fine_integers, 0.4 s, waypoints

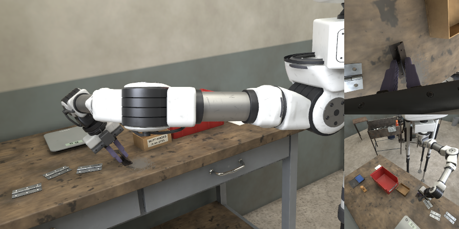R 778 -113 19, -33 -33 -88, -63 -62 47, 14. Camera 342 683 413, 29 -91 -29, -96 -28 -9
77821,-11327,1905,24757,-10292,-2531,1441

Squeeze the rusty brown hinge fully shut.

77859,-11289,1778,25945,-10808,-1853,1435
